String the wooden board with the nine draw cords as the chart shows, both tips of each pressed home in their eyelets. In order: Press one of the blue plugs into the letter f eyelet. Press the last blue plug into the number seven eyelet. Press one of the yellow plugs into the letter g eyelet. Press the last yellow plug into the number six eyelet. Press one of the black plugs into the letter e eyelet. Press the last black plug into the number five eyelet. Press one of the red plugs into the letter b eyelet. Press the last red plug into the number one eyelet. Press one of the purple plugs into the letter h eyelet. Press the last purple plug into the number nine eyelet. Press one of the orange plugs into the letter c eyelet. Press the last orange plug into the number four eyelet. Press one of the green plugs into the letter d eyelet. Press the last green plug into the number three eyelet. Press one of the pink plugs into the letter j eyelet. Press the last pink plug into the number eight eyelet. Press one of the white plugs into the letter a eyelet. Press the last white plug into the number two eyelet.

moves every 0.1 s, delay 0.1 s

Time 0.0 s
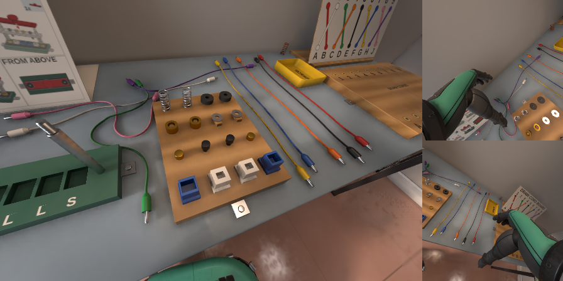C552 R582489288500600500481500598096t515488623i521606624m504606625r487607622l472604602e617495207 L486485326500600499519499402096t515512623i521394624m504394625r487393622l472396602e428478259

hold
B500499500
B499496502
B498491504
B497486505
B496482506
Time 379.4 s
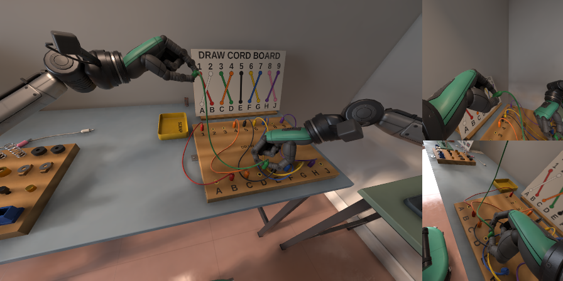C543 R538575311479594473421500562001t516534607i523556610m506545562r490543556l478542551e625531249 L487528340588547506470566431000t515464624i516441625m506455563r490457556l478458550e391550257

Rm500500501
Rl501499500
hold
Rt500505497i501491495
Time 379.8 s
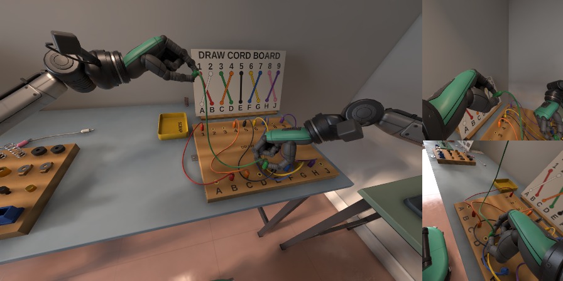C543 R538575311479594473421500562002t518534607i519556610m506545563r490543556l478542551e625531249 L487528340588547506470566431000t515464624i516441625m506455563r490457556l478458550e391550257

hold
Rt501506497m500500499
hold
hold
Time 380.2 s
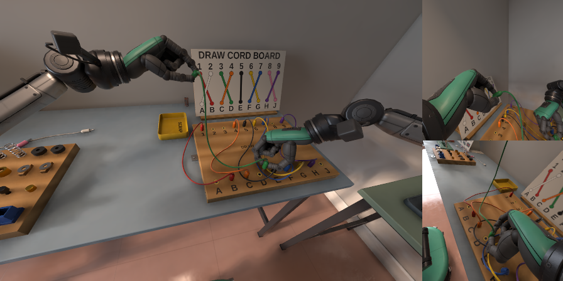C543 R538575311479594473421500562002t518533607i518556610m506545563r490543556l478541551e625531249 L487528340588547506470566431000t515464624i516441625m506455563r490457556l478458550e391550257

hold
Ri502490495
Rt500507496
Ri502490494
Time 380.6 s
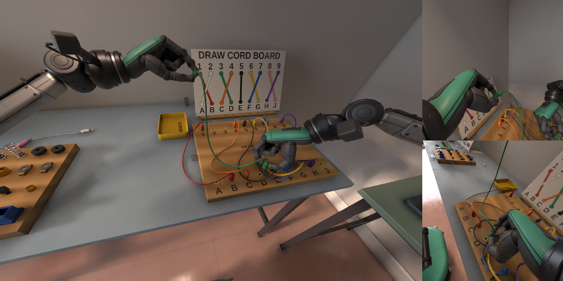C543 R538575311479594473421500562002t518533607i518556610m506545562r490543556l478541551e625531249 L487528340588547506470566431000t515464624i516441625m506455563r490457556l478458550e391550257

Rt500508496
R499500498500500501500t501509495i503489493
R498501497501500502500
R497501496502500502500i500488493
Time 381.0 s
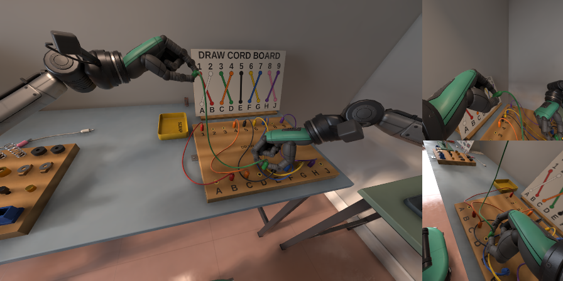C543 R538575311478594473421499562001t517534607i525555610m506545562r490543556l478541551e625531248 L487528340588547506470566431000t515464624i516441625m506455563r490457556l478458550e391550257

R497502497502500503500i494491494
R498503498t502505497i496492495l500501500 Lt502490497i502511496
R499503499
R499504499
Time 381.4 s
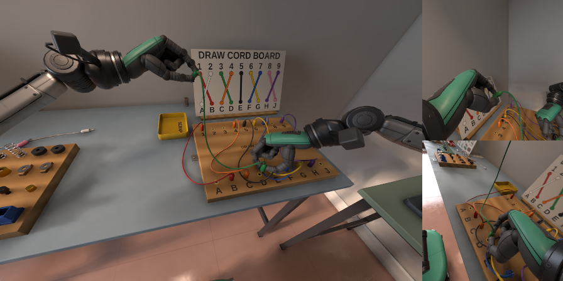C543 R537577310475594475421495561002t518533607i519556610m506545562r490543556l478542551e625531247 L487528340588547506470566431000t515464624i516442625m506455563r490457556l478458550e391550257

R499504499t501506497i502491495
R500504499
R500504500t500507496
R500503500i501490494
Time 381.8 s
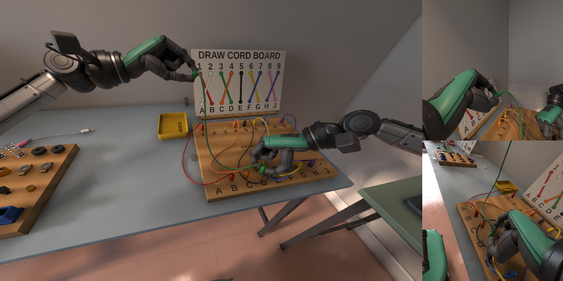C543 R536578310475594475421495561002t518533607i520556610m506545562r490543556l478542551e625531247 L487528340588547506470566431001t515464624i516442625m506455563r490457556l478458550e391550257

R500502500
hold
Rt501508496
Ri501489494
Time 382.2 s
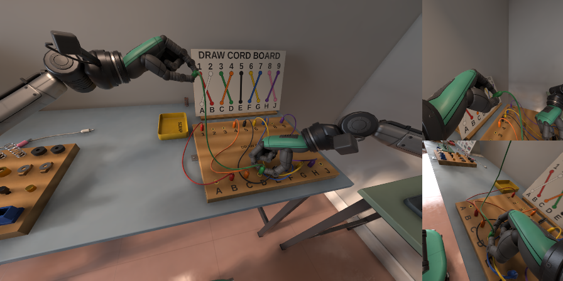C543 R536579310475594475421495561002t517533607i519556610m506545562r490543556l478542551e625531247 L487528340588547506470566431001t515464624i516442625m506455563r490457556l478458550e391550257

hold
Rt501509495i502489493
Ri503488493
R501501500t501512493i503486491m500500501
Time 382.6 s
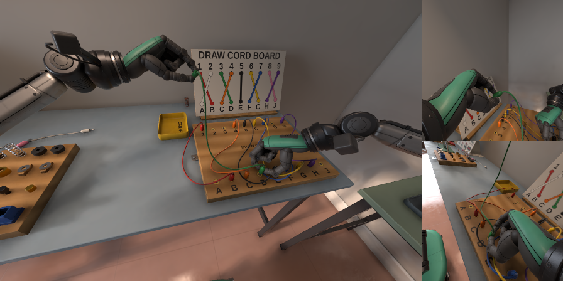C543 R536579310475594475421495561002t518533607i518556610m506545562r490543556l478542551e625531247 L487528340588547506470566431001t515464624i516442625m506455563r490457556l478458550e391550257

R501502500t502517490i504482487l501499500
R500504499t502519489i505480486
R500506499t502521487i505479484
R501509499t502522486i505478483
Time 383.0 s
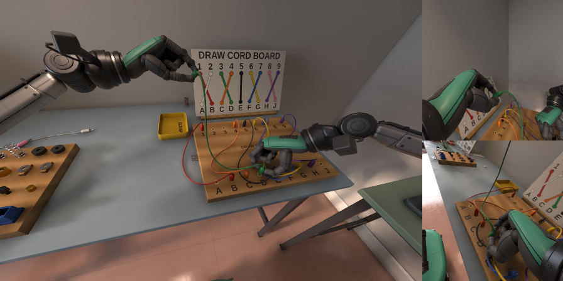C543 R536580310475594475421495562002t518533607i518556610m506545563r490543556l478541551e625532247 L487528340588547506470566431001t515464624i516442625m506455563r490457556l478458550e391550257

R501510500
R501510499m500500499
R500509499
R500507499
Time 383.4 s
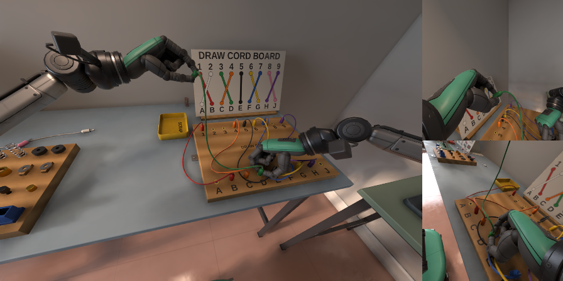C543 R536582310475594476421495562002t518534607i519556609m506545563r490543556l478541551e625532247 L487528340588547506470566431001t515464624i516442625m506455563r490457556l478458550e391550258

hold
hold
hold
R500505499t502521487i505478484m500500501
R500503499t501514493i503486489m500499503r500499502l500499501
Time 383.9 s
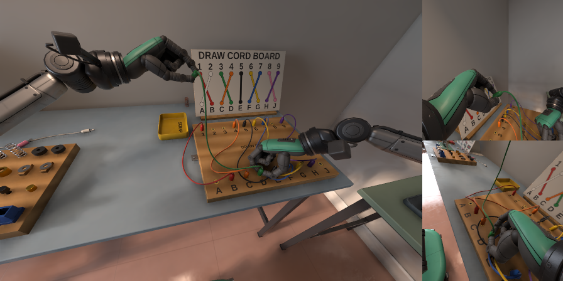C543 R536582310475594476421495562002t518534607i519556609m506545562r490543556l478541551e625532247 L487528340588547506470566431001t515464624i516442625m506455563r490457556l478458550e391550258

R500502499t500502498i500501496m500499506r500498506l501499503
R500501499t500494500i499510498m500498508r500499506l501498507
Rt500493501i499511499r500499504
R500498501t500491502i499510500m500500502r500500502
